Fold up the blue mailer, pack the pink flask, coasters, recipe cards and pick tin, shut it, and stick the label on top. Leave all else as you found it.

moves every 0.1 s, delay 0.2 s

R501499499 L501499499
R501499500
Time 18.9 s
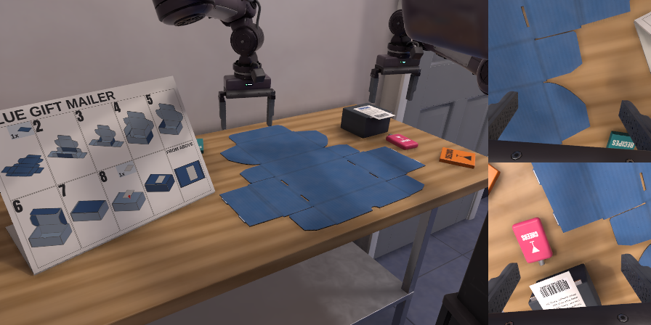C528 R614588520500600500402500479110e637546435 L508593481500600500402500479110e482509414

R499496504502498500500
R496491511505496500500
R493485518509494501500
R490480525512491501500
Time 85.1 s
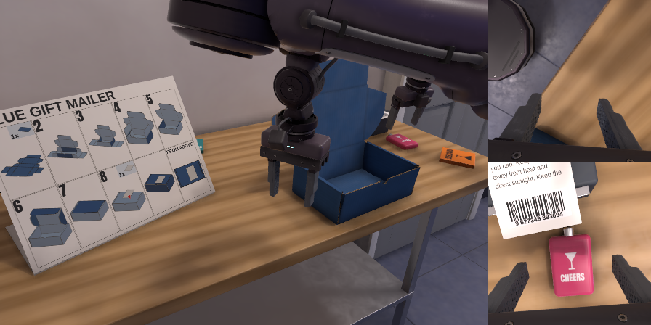C528 R630611530492598517592500540093e677518460 L529597400500600500414500551060e506505333

R503515496
R504521495
R503523496
R502522498500500500496
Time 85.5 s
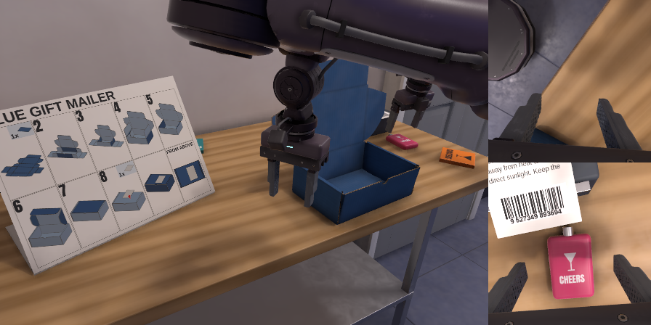C528 R630616529492598518592500540090e678521460 L529597400500600500414500551060e506505333

R501518500
R500510500500500500496
R500502499
R501499498500500501496
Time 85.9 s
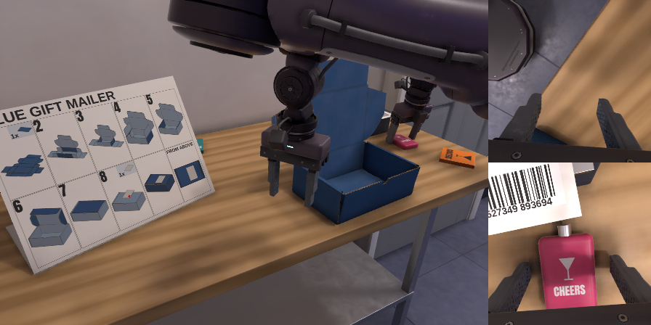C528 R631625529492598517592500540082e675525460 L529597400500600500414500551060e506505333

hold
R501499498500500500496
hold
R500499499500500500496
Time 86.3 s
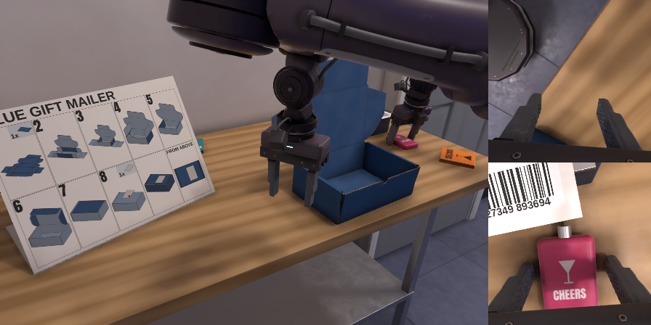C528 R631625529492598517592501540073e676525460 L529597400500600500414500551060e506505333

hold
R501499498500500500496
hold
R501499498501500500496
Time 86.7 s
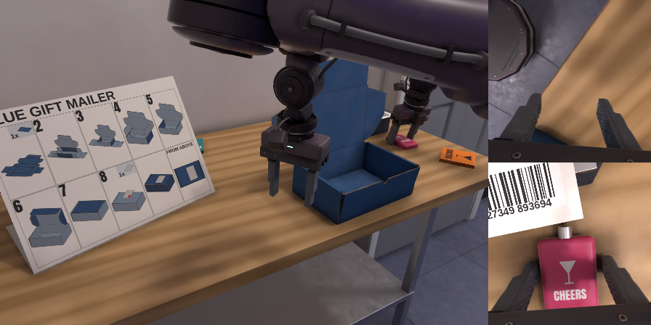C528 R631625529492598517592501540065e675525460 L529597400500600500414500551060e506505333

hold
R501499499500500500496
hold
R501499499500500500496
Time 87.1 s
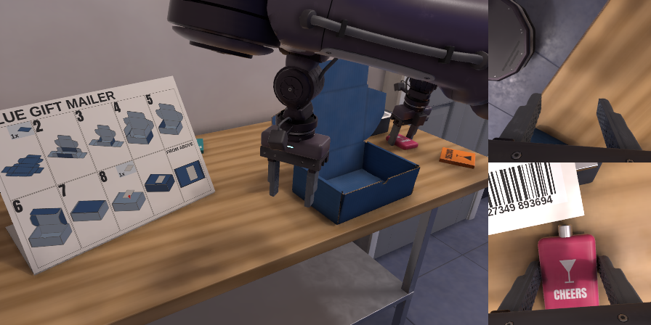C528 R631625529492598518592500540058e676525460 L529597400500600500414500551060e506505333

hold
R501499498500500500496
R501497497
R504483489500500500505
R508469481
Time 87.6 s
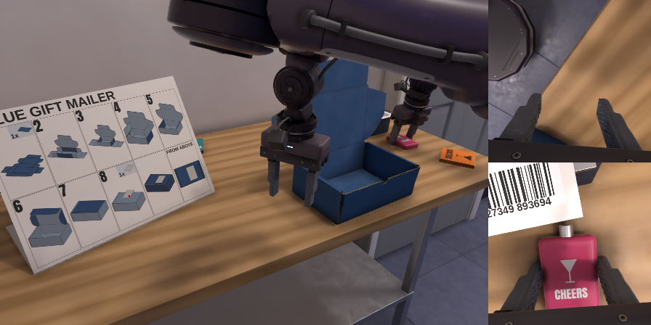C528 R631625529492598518592500540057e676525460 L529597400500600500414500551060e506505333

R508467481
R506475486
R503487493
R500496498
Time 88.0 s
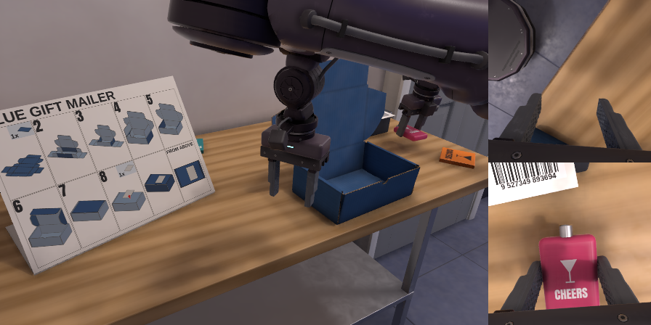C528 R634613522492598518592500540057e688517459 L529597400500600500414500551060e506505333

hold
R500499499
R501497496500501500500
R497492484500505500500
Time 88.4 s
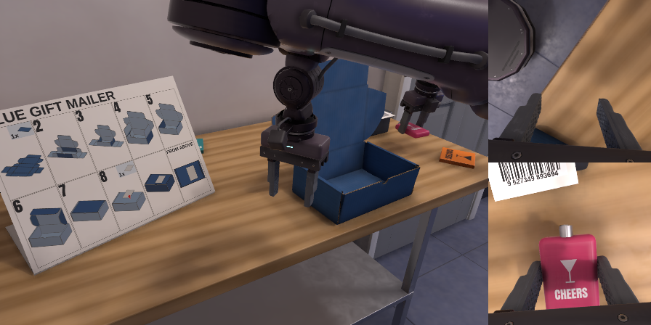C528 R633612522492598517592500540057e688517459 L529597400500600500414500551060e506505333

R491486469500511500500
R484479450500519500500
R478474436500525500500e503488498
R473474436500527500500e489489501
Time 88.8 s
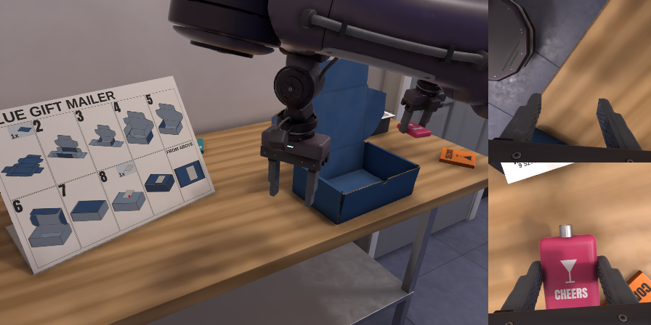C528 R630607509495598519597501524057e693514458 L529597400500600500414500551060e506505333

R471479442499527500500e473485503
R471485452499527500500e461477502
R470489459499528499500e453471498
R462492460499534499500e439473494
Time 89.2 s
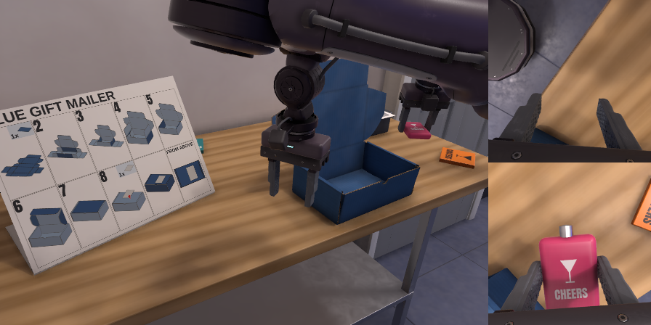C528 R617598484502598520599501483057e685506458 L529597400500600500414500551060e506505333

R452494459499539500500e428477487
R448498460500539500500e427486482
R450504464500536500500e434499480
R461515473500528501500e450514485
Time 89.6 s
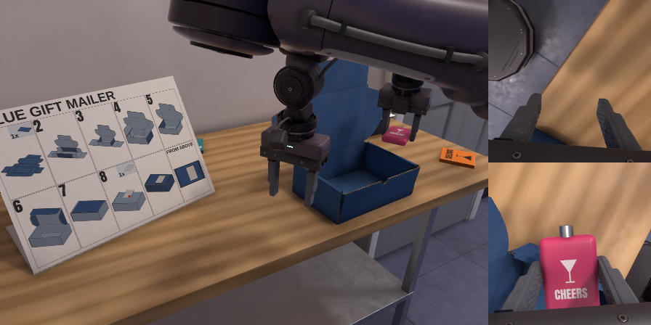C528 R598596467513598515575500434057e656496453 L528597400500600500414500551060e506505333

R475526483500519501500e465524491
R489535491500510501500e480527497
R499540497e487525499
R502539499e491525500
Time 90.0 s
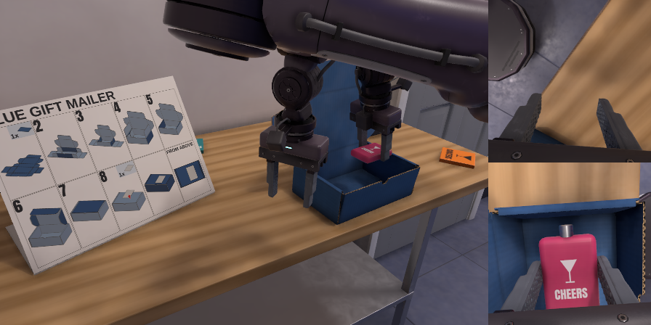C528 R585606459517598510551500414057e640504448 L528597400500600500414500551060e506505333

R501533499e493526500
R501526499e495523500
R502519500500500500514
R502509500500500500510
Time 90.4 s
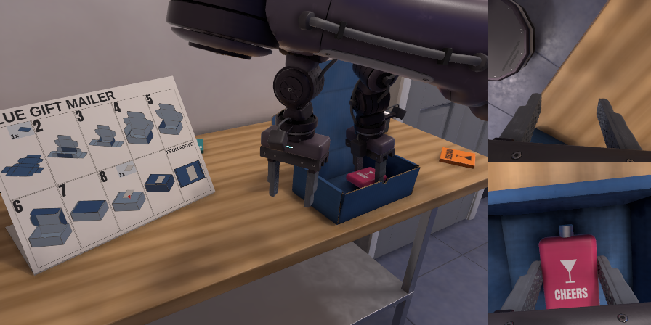C528 R585622458517598510551500414057e637515449 L528597400500600500414500551060e506505333

R502502499
hold
hold
R501499500
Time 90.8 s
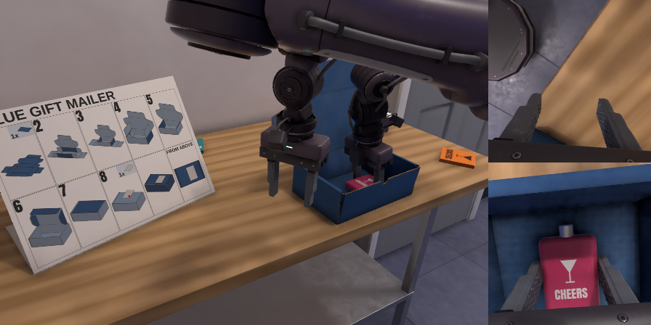C528 R585624458517598510551500414066e637517448 L528597400500600500414500551060e506505333

hold
hold
hold
hold
hold
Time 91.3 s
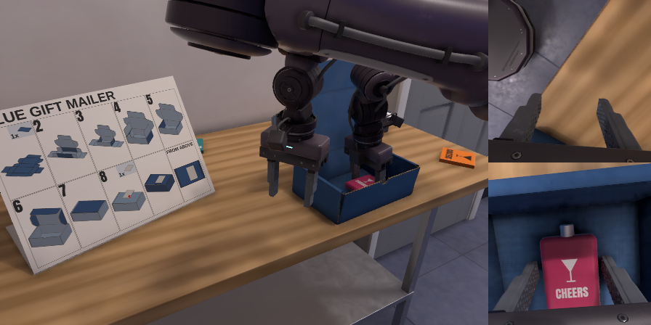C528 R585624459517598510551500414067e637517448 L528597400500600500414500551060e506505333

R503499500
hold
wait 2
R501483500
R501465500
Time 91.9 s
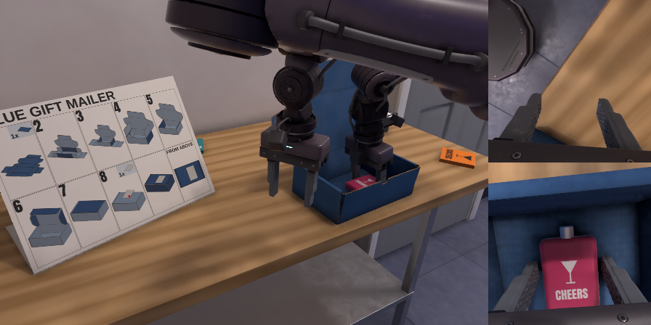C528 R585624459517598510551500414067e637516449 L528597400500600500414500551060e506505333

R501450500
R505444501500499500508e509459496
R520456509499496501500e522461501
R538476518498493502518e539475510
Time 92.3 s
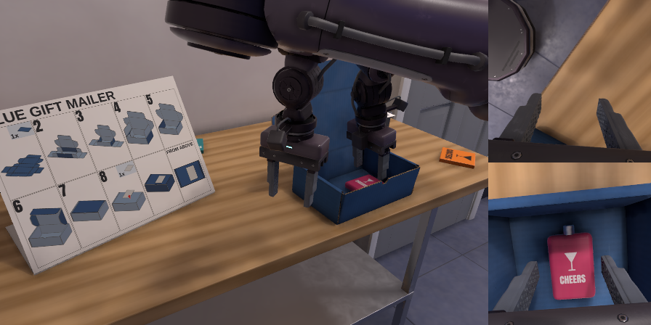C528 R585608459516598510551501414067e641503449 L528597400500600500414500551060e506505333

R550491526497492503500
R556499531497490503524
R559504532497488503500
R561506531497487503509e562509508
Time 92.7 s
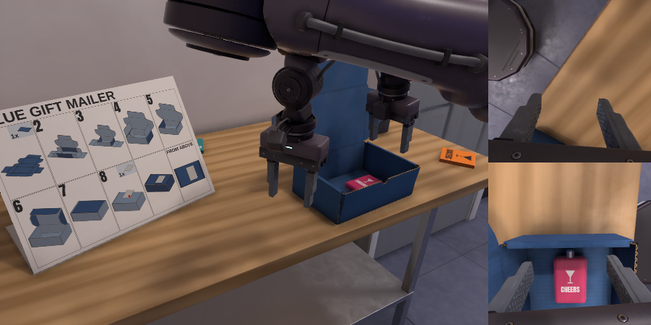C528 R601598468512599509560500420092e663495454 L529597400500600500414500551060e506505333

R563509532496485504500e564520505
R565512534496485504505e560521499
R564515536497487503500e550522495
R561515534497489502500e539523494
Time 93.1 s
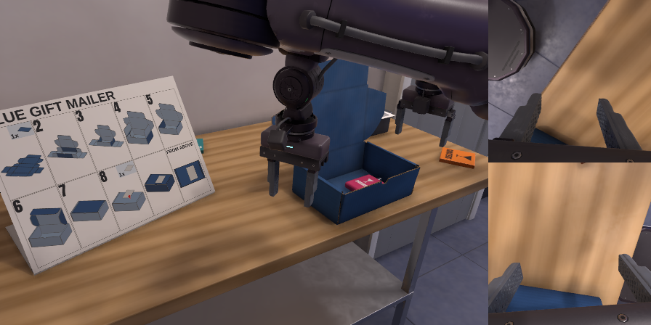C528 R628602483505600505576500435109e692501456 L529597400500600500414500551060e506505333

R557515531498491502500e532522493
R552514528499493501500e522517494
R542512523499495500500e511512497
R530508516e506512499
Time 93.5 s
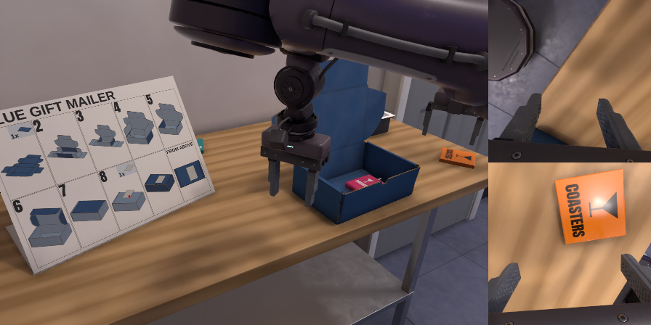C528 R654609498500600501585500447109e708510453 L529597400500600500414500551060e506505333

R516504508500499500500
hold
hold
hold
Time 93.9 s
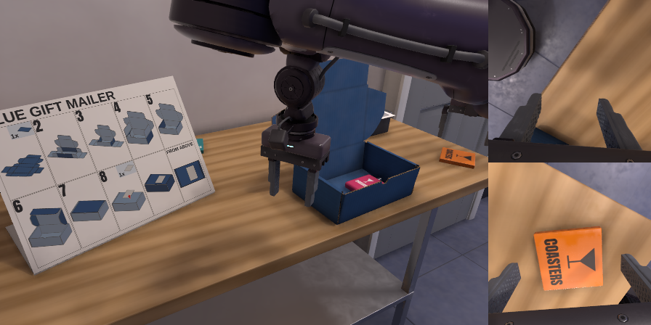C528 R666612505500600500587500450109e710513452 L529597400500600500414500551060e506505333

hold
hold
R499499499
R498499498
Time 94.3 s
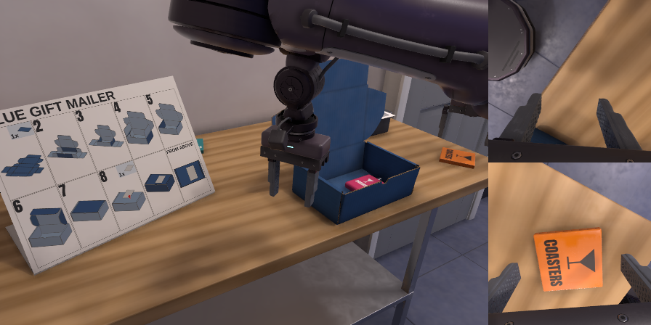C528 R665612504500600500587500450109e710513452 L529597400500600500414500551060e506505333

hold
hold
hold
R499506497
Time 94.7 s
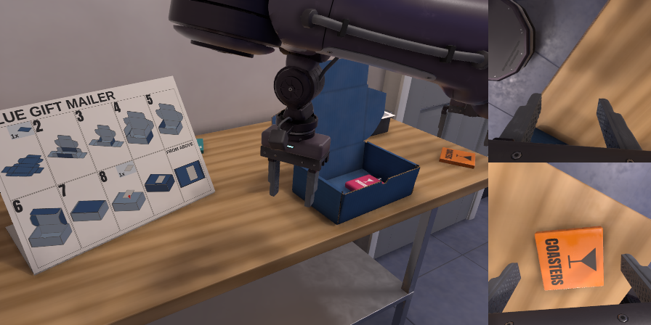C528 R665612504500600500587500450109e710513452 L529597400500600500414500551060e506505333

R498513494
R498519492
R499522492500500500497
R500521495
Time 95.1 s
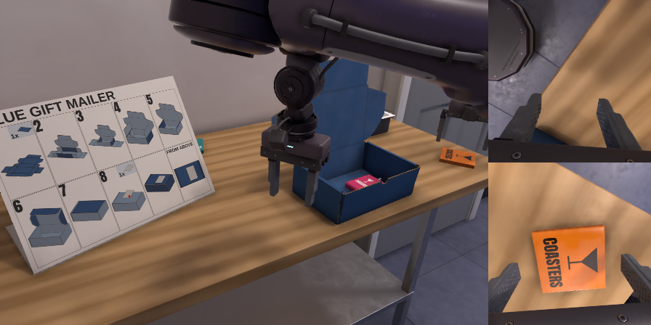C528 R664618502500600500587500450109e709515453 L529597400500600500414500551060e506505333

R501517498
R501509499
hold
R500499499
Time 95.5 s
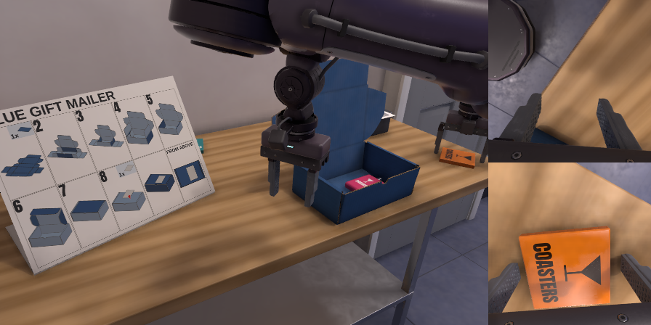C528 R664625501500600500587500450106e708519453 L529597400500600500414500551060e506505333

R500499498501500500496
hold
R500498499500500500496
hold
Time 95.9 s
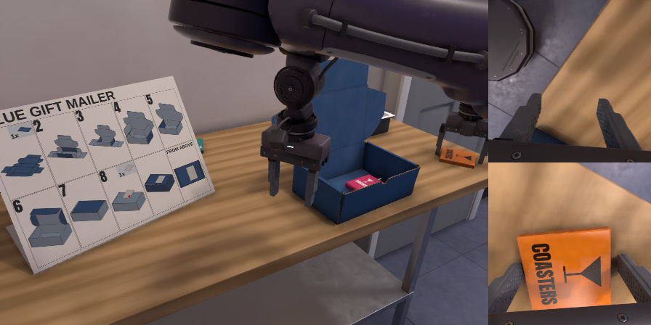C528 R664625501500600501587500450102e708519453 L529597400500600500414500551060e506505333

R500499499500500500496
hold
R500499499500500500496
hold
